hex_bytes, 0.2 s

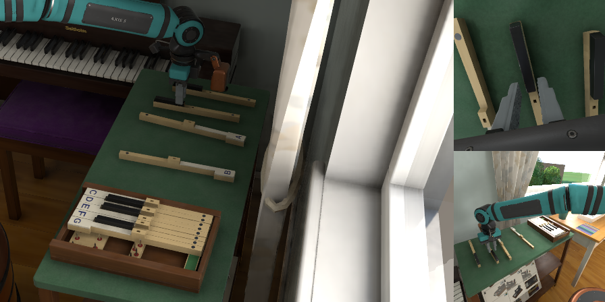R -32 1089 1500, 0 100 0, 19 0 98, 23. Camera 1137, 6 65 76, 100 -9 0

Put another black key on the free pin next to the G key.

7F780086A800800800CB4
